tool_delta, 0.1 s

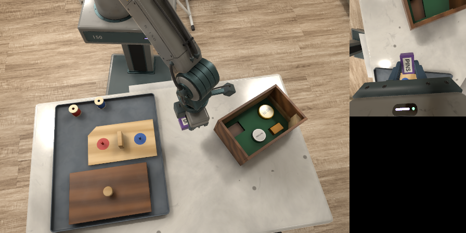R 51 651 260, 0 100 0, 33 0 -95, 35. Camera 772, 1 92 38, 100 -1 0

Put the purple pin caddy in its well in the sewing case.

R556518493499500487465
